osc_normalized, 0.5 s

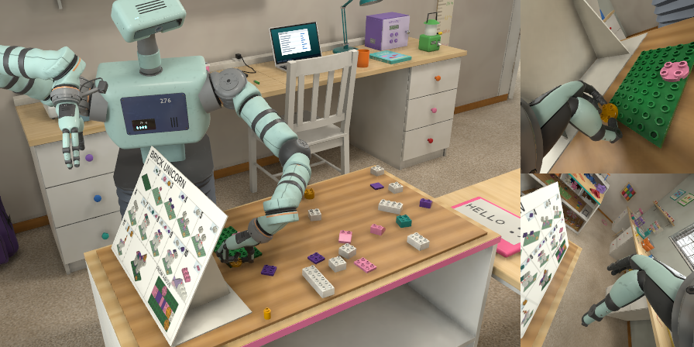R 516 -153 332, 3 0 -100, 100 0 3, 81, tips 13 -10 103, 18 89 104, 3 89 105. L 557 179 15, -15 -8 -98, 4 100 -9, 16, tips 14 -20 90, 14 -60 91, 6 -36 62. Base. Camera 1622 111 797, -89 12 -45, 15 99 -4

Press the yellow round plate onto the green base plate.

[0.000, 0.000, 0.000, 0.000, 0.000, 0.000, -1.00, 0.000, 0.000, 0.000, 0.000, 0.000, 0.000, 0.000, 0.000, 0.000, -0.002, 0.000, 0.027, 0.000, 0.000, 0.000, 0.71, 0.007, -0.027, 0.009, 0.002, 0.002, 0.007, -0.006, 0.000, 0.013, 0.000, 0.000, 0.000]
